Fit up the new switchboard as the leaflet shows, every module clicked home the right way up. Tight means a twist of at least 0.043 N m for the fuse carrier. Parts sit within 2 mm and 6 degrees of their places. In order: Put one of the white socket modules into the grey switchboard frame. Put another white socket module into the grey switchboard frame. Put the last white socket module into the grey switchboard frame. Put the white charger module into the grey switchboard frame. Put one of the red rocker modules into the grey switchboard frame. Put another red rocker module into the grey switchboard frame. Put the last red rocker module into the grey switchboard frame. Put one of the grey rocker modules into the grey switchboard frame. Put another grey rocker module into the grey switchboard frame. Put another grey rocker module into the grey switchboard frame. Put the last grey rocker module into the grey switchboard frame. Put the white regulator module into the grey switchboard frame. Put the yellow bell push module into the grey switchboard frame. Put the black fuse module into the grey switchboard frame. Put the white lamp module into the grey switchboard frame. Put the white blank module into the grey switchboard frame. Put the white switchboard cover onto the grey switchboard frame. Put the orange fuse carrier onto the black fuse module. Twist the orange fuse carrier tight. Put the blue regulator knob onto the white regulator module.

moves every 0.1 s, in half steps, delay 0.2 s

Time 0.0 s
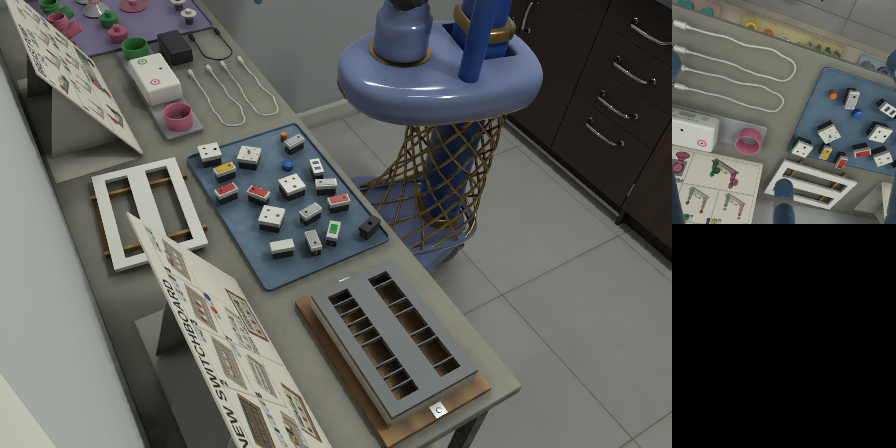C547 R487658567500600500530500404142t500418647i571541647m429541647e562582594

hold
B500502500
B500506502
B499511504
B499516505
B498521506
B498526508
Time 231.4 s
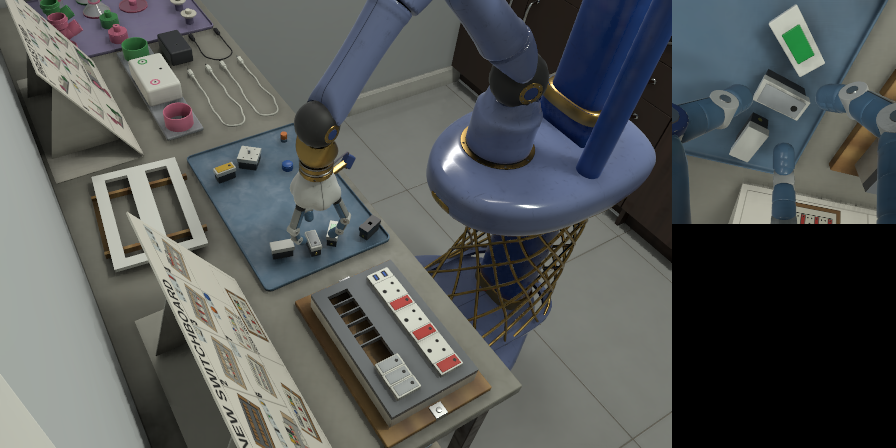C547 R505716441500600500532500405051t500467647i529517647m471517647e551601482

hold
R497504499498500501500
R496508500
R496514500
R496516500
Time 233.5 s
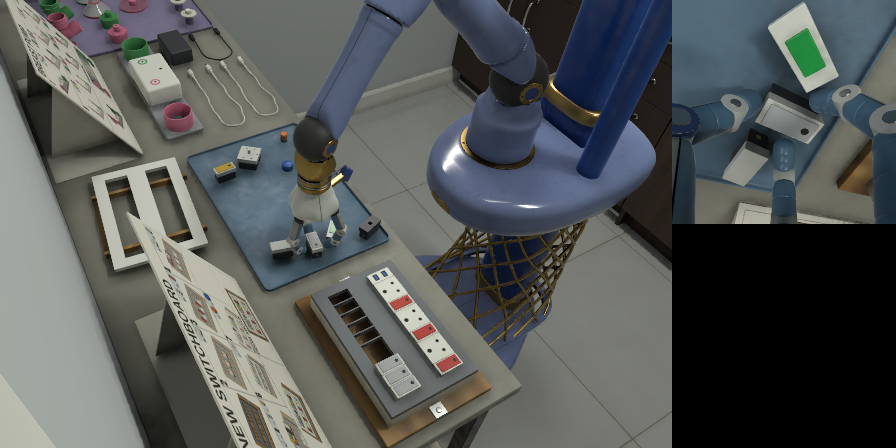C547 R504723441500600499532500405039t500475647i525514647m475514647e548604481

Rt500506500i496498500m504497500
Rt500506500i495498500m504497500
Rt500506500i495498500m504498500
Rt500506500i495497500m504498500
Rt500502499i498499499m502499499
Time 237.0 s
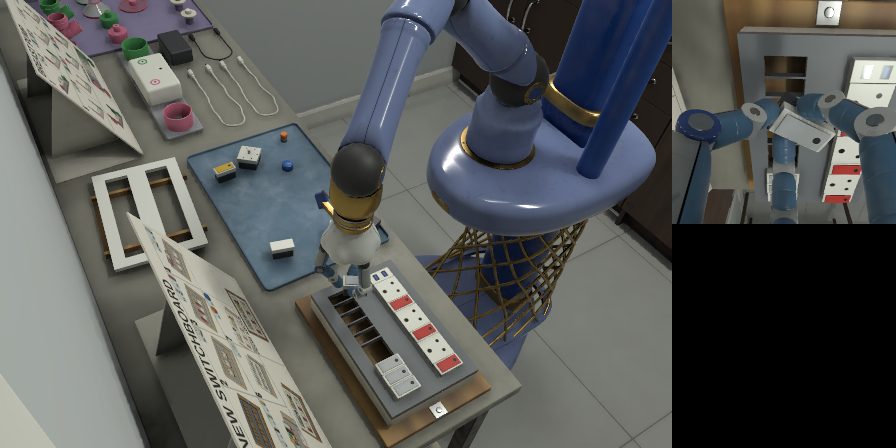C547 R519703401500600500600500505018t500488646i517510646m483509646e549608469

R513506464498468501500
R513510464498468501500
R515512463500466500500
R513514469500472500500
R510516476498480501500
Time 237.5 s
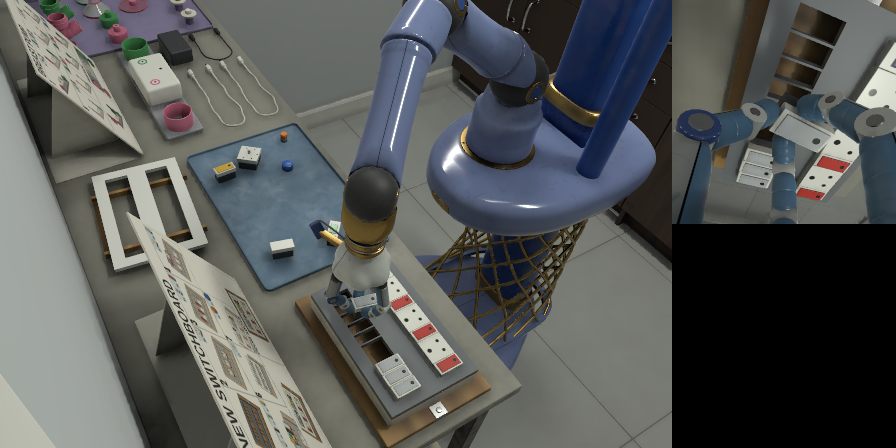C547 R522705390500600500593500537018t500488646i516510646m483510646e547614463

R507518486498488501500
R502516495
R500508500
R500502500500500500500
R500500500
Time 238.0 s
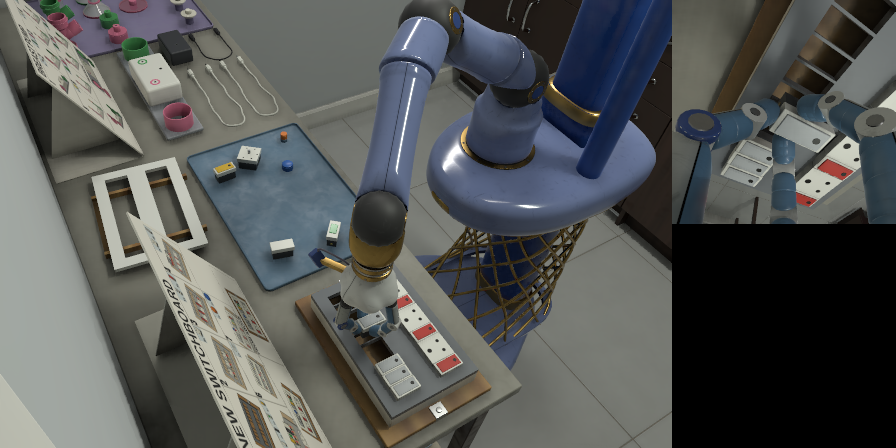C547 R524709385500600500586500552018t500488646i516510646m483510646e546618458

hold
hold
R497500499
R495500498502498499500
R495500498t500505498m510497496
R497502497
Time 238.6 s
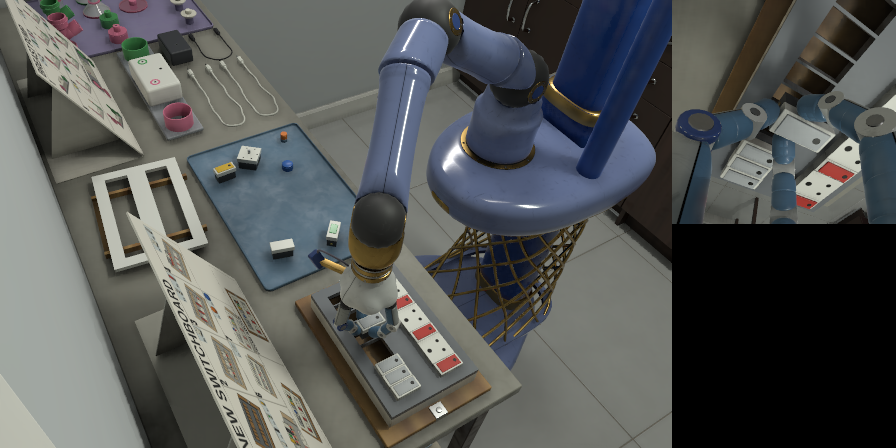C547 R524710385500600500586500552018t500488646i516510646m483510646e546619458

R497504499
R500506500
R500506500
R500506500
R500506500
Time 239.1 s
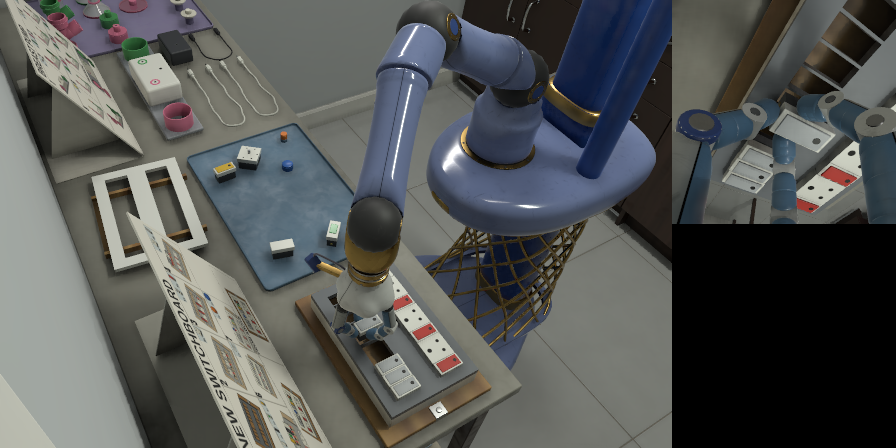C547 R523711384500600501585499553018t500488646i516510646m483510646e545620457

R500506500
R500508500
R500508500
R500508500
R500508500
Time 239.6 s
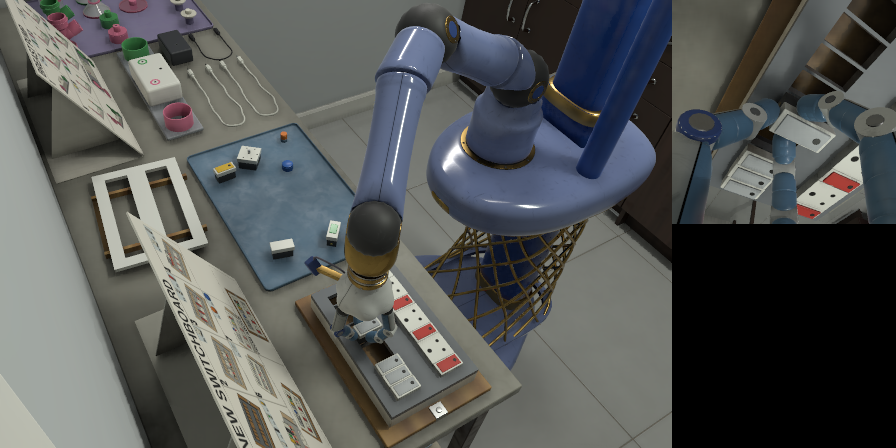C547 R523713384500600500585500553018t500488646i516510646m483510646e545621456

R498508501
R498508501t500504499i490496496m509497497
R500498500t500505498i489496495m510497496
hold
Rm511497496
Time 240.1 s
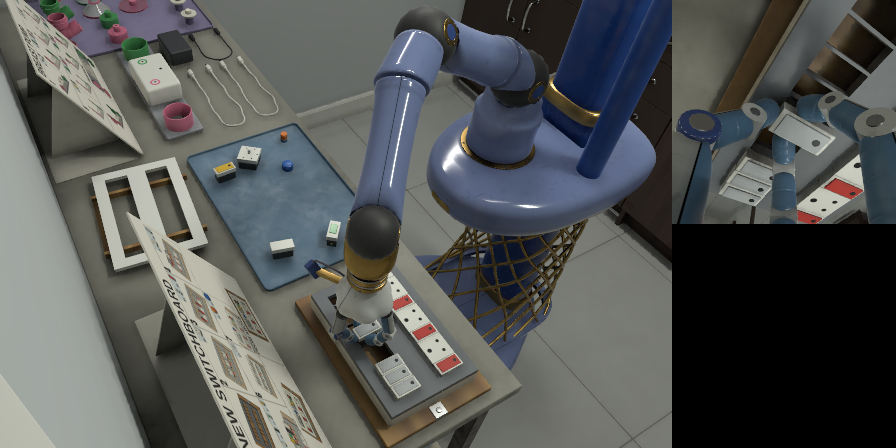C547 R523715384500600500585499553018t500487646i516510646m483509646e544622456

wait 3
Rt500503499i494497498m506498498
Rt500501500i499500500m501500500
Rt500499500i501500500m499500500
R500498500t500498500i501501500m499501500
Rt500497499i502501499m498501499
Rt500497500
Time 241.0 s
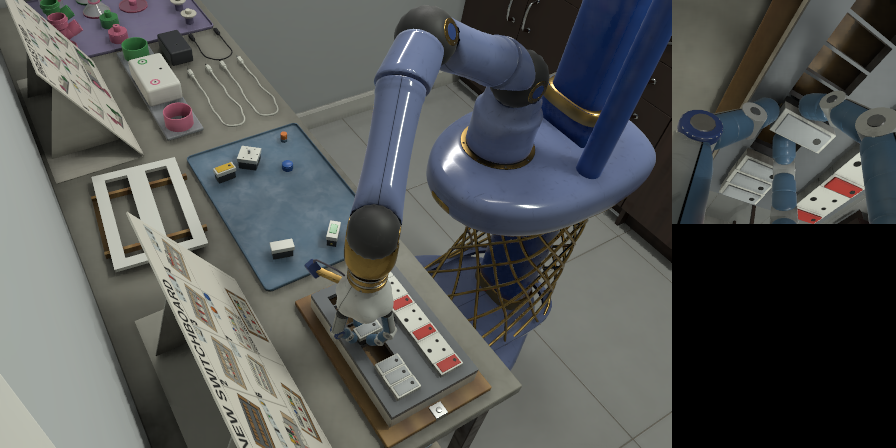C547 R523714384500600500585500553021t500487647i518511647m481511647e544622456

Rt500489500i506503500m494504500
hold
Rt500492500i503501501m497502501
Ri500499500m500499500
Ri499499500m502499500
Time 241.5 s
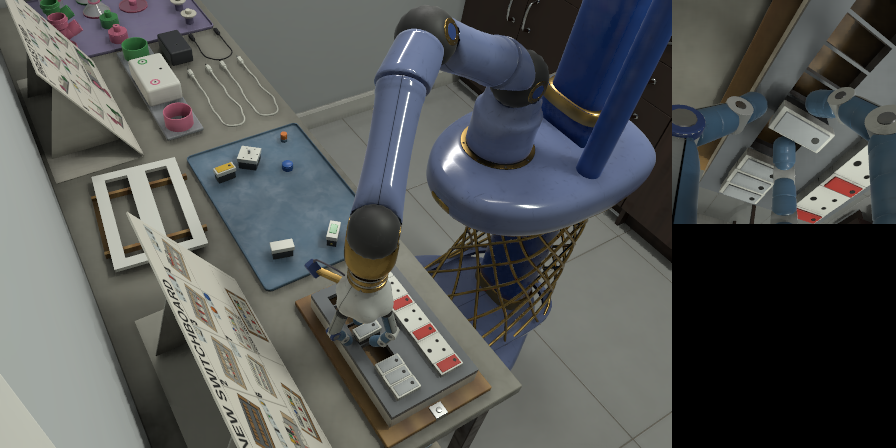C547 R523714384500600500585500553036t500476647i523514647m476514646e544621456

R501496502
R501494502
hold
hold
R503488501
R508476503
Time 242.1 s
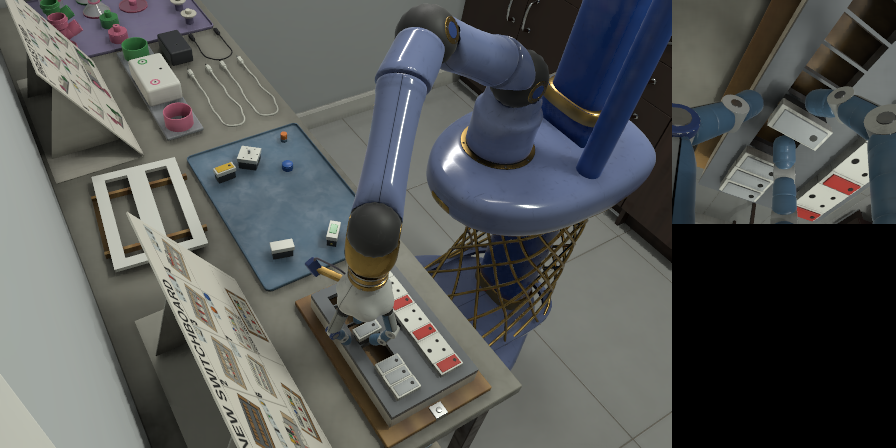C547 R523713384500600500585500553035t500475647i522513647m478513646e545621456

R516476508
R519482509
R511490506
hold
hold
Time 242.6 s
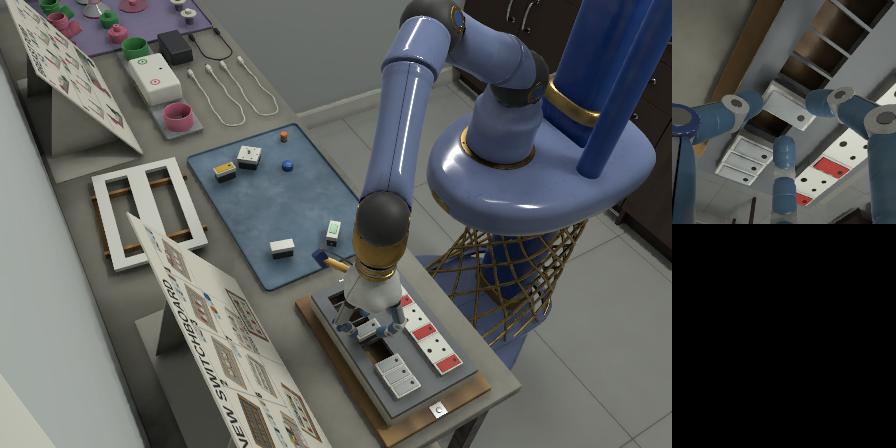C547 R526709385500600500585500552035t500475647i522513647m478513646e546617458

Rt500503500i497498500m502499500
Rt500505500i495497500m504498500
Rt500505500
Rt500505500i495497500m504497500
Rt500505500i495497500m504497500
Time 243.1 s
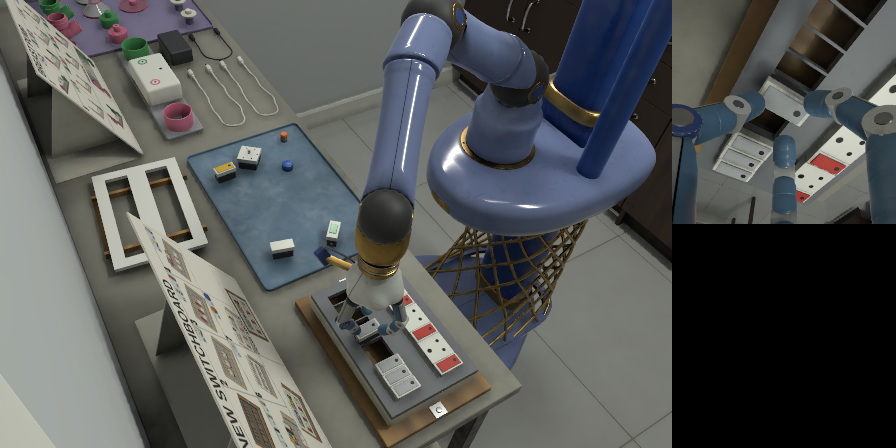C547 R527708386500600500585500553031t500477647i520512647m479512646e547617459

Rt500505500i495497500m504497500
Rt500505500i495497500m504498500
Rt500505500i495497500m504498500
Rt500505500i495497500m504498500
Rt500505500i495497500m504498500
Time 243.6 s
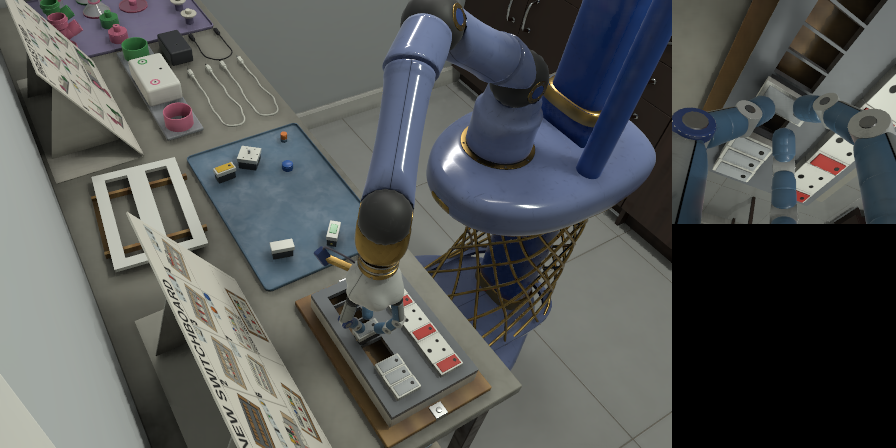C547 R527708386500600500585500553016t500485647i513508647m485509647e547617459

Rt500505500i495497500m504497500
Rt500505500i495497499m504497500
Rt500505500i495497499m504497500
Rm505498500
Ri497498499m505497499
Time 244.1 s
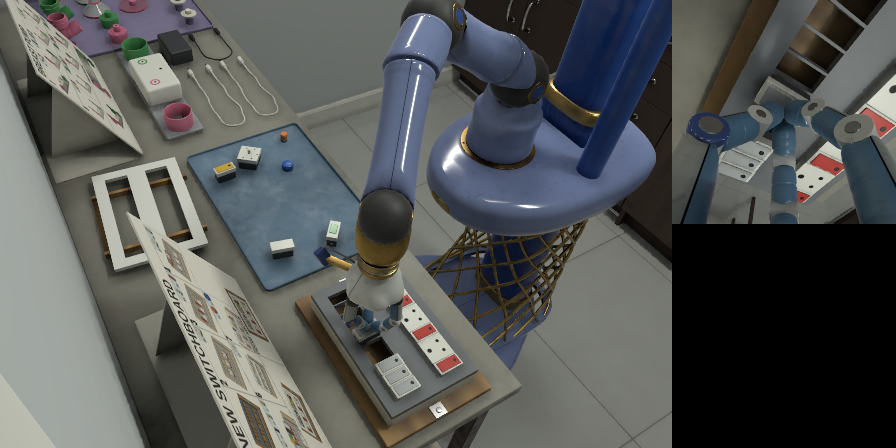C547 R527708386500600500585500553002t500492647i507504647m490506647e547617459

Rt500504498i496497497m503498498
Rt500508496i491494494m507496495
Rt500511494i487492492m511494493
Rt500510495
hold
R500504500
R500506500
R500506500
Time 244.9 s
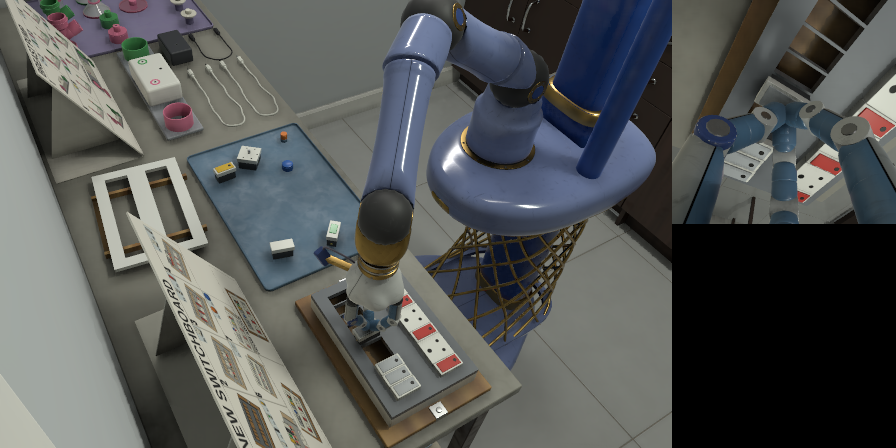C547 R527709386500600500585500553000t500494647i505504647m493504646e547617459

R501506502
R503508501
R503508501
R500510500
R500508500
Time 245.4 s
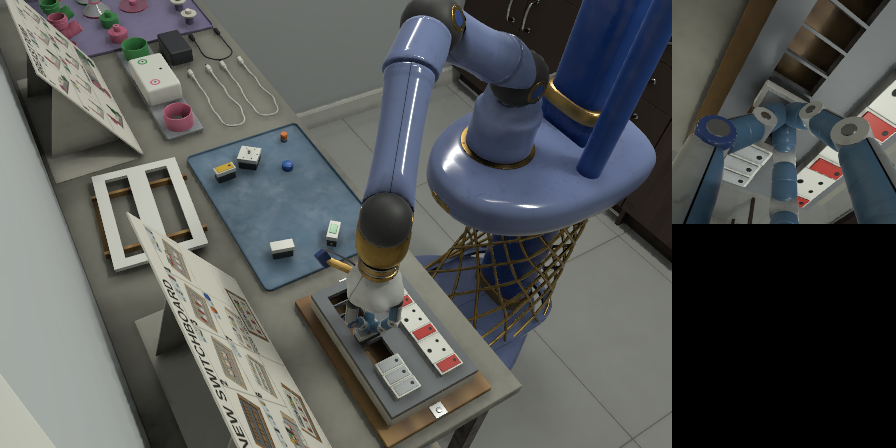C547 R527710386500600501585500553000t500494647i505504647m493504647e546617458

R500508500
R500510500
R500512500
R500514500
R500516500
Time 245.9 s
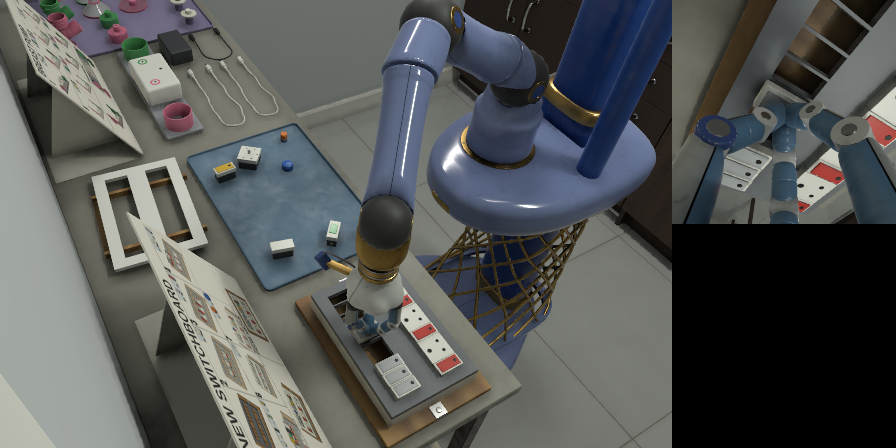C547 R527712386500600500585500553000t500494647i505504647m493504647e546618458

R500518500
R500516500
R500514500
R500514500
R500500500
hold
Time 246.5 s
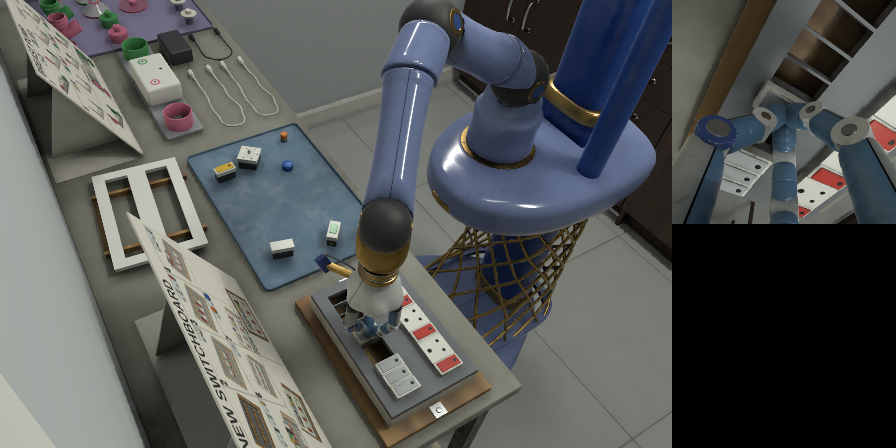C547 R527713386500600500585500553000t500494647i505504647m493504647e546618458

hold
hold
hold
hold
R497488508498502501500
R492476516498504501500m510494494
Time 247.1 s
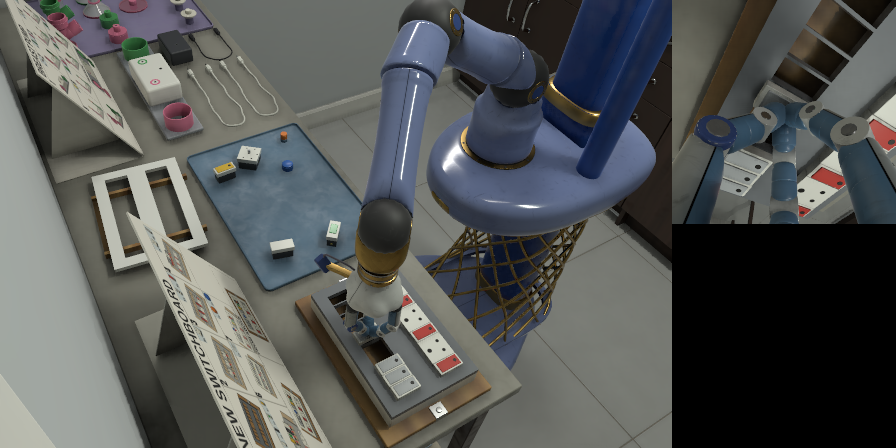C547 R527713386500600500585500553000t500494647i505504647m493504647e546618458

R482472536500506500500t500505497i493494495m507496496
R472476557502510499500t500501498i498497497m503498498
R464480574499512498500t500492499i506502499m495503500
R461484582499514498500t500498499i502500499m499500500
R459488582502514499500t500494500i506503500m495503500
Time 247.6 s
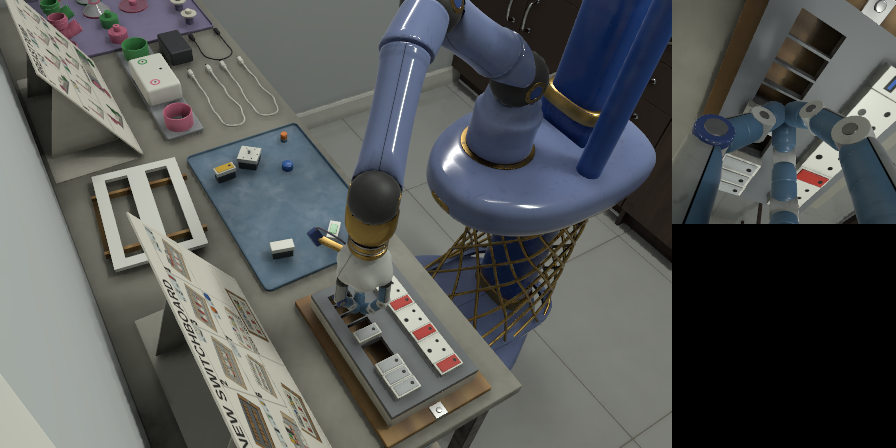C547 R522707396500600500588500547000t500493647i506504647m493504646e546613465

R459492582502514499500t500497500i503502500m497502500
R459494584502514499500t500492500i508505500m493504500
R459494582502514499500t500498500i502502500m498502500
R459494582500516500500t500493500i506504500m494503500
R458496585500516500500t500497500i503501500m497502500
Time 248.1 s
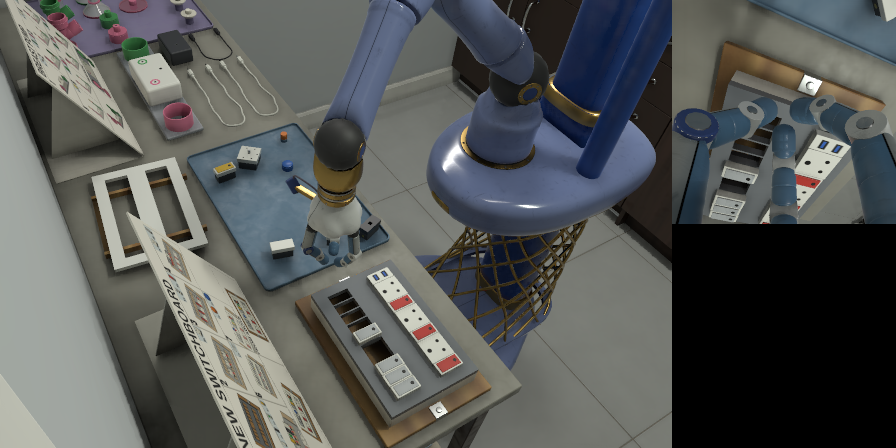C547 R511705419500600499594500534014t500484646i513508646m487507646e546605481

R456498586502514499500t500492500i507504500m493504500
R455498584502514499500t500497500i503501500m497502500
R456500586500514500500t500493500i507504500m494504500
R458500587500514500500t500490500i510505500m491505500
R458504587502516499500t500485500i514508500m486508500
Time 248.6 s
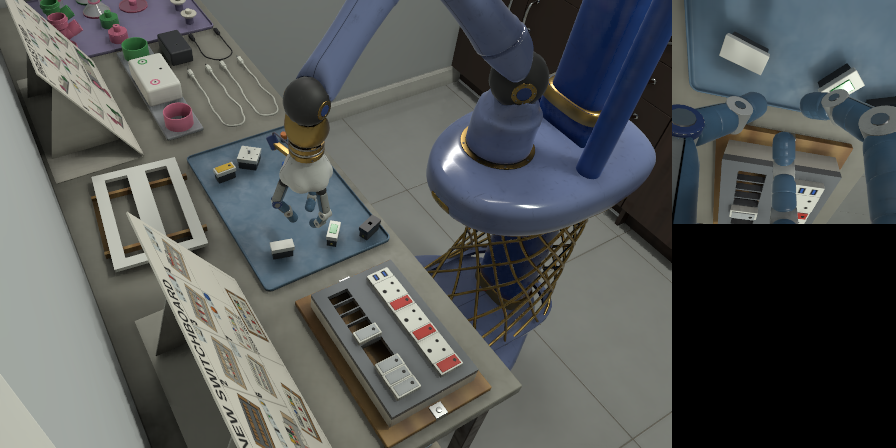C547 R499704443500600499598500520028t500477646i519511646m481511646e548602494

R456506586502516499500t500488500
R457506583500514500500
R457506583501514502500
R457506583501514502500
R459510582500514500500
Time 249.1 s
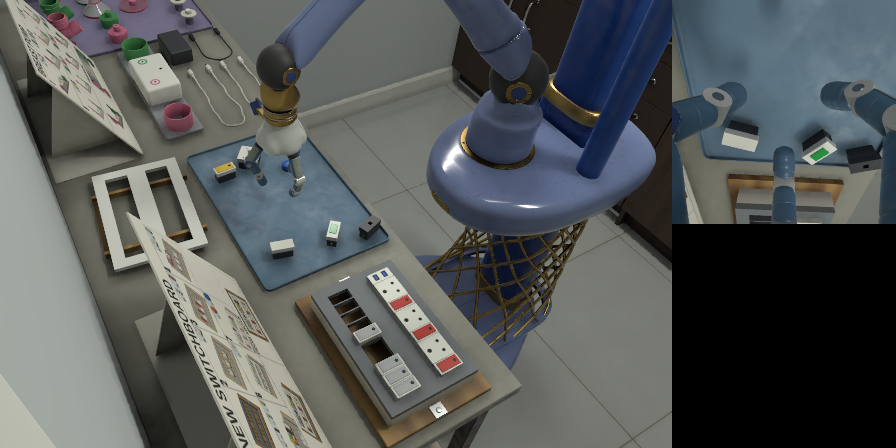C547 R487705467501600499600499506060t500462646i533519646m467519646e547603505

R458512581502514499500
R455514580503514501500
R456518581501516502500
R461520582500514500500
R468524568500512500500
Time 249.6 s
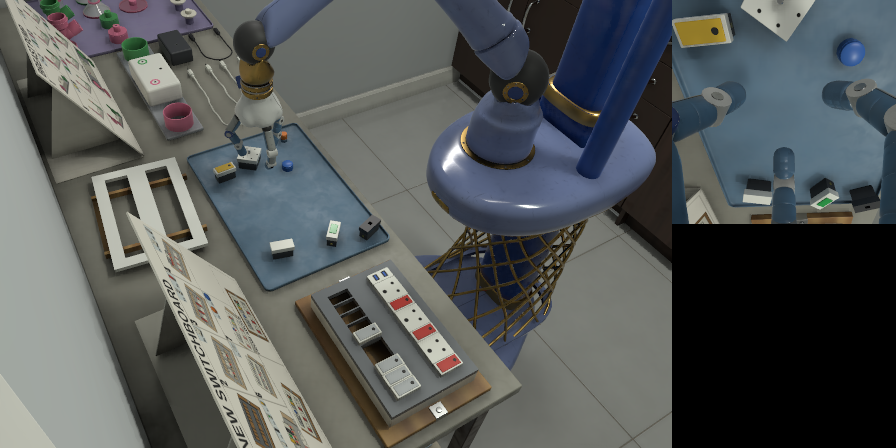C547 R475709490501600499600499492061t500462646i533519646m466519646e543607513

R474526548501508502500
R485526526501504502500
R494522511
R499512503
hold
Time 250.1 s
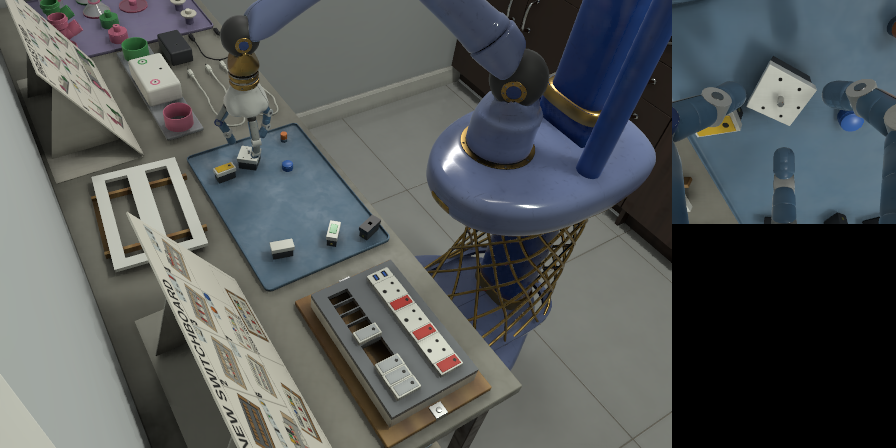C547 R468715504501600499599499484061t500462646i533519646m466519646e538615520

hold
hold
R497504497501500502500
R494510496
R496514495
R499516498
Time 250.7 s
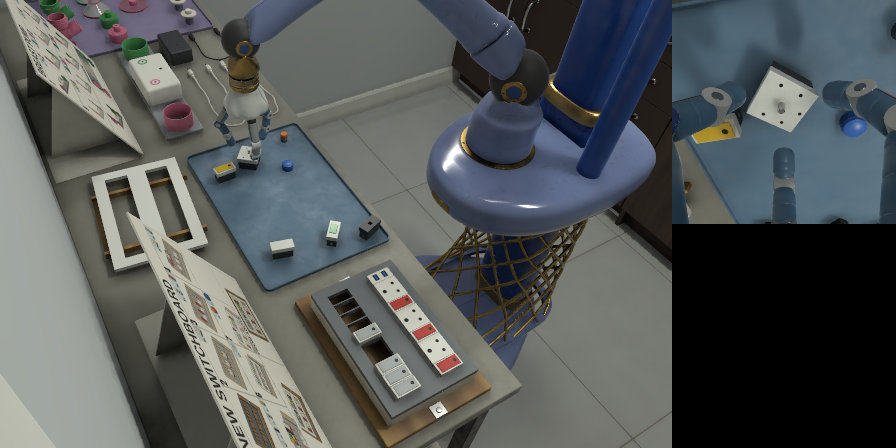C547 R468717504500600499599500484061t500462646i533519646m466519646e538616520

R500518500
R498516501
R498512501
R500508500
R500504500
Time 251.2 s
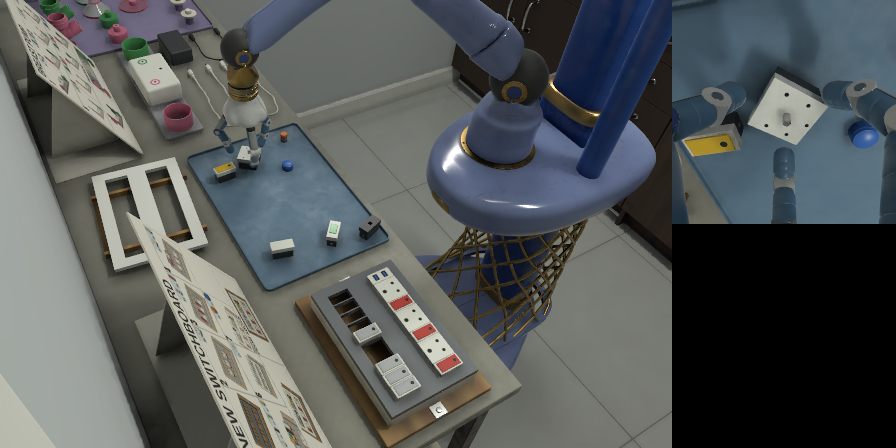C547 R467721503500600499599500484061t500462646i533519646m466519646e536618520

hold
R500500500
hold
Rt500502500i498499500m502499500
Rt500504500i496498500m504498500
Rt500504500
Rt500504500i496498500m504498500
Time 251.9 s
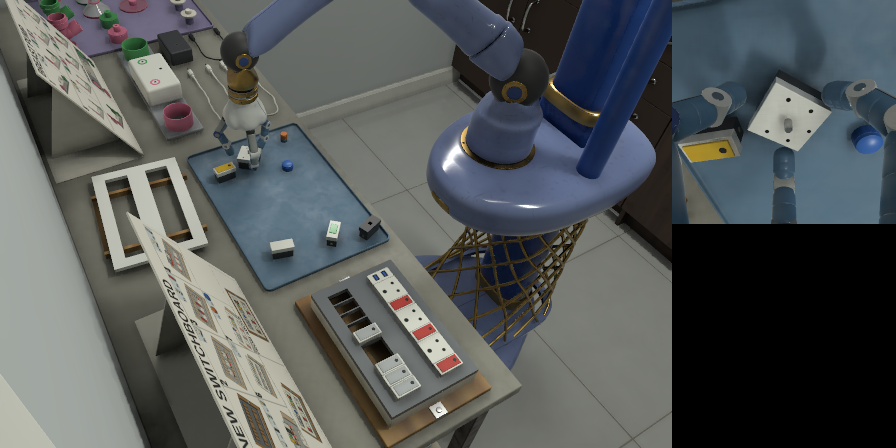C547 R467723503500600499599500484060t500462646i533519646m467519646e535619520

Rt500504500i496498500m504498500
Rt500504500m504498500
Rt500504500i501500500m499500500
Rt500504500i501501500
Rt500504500
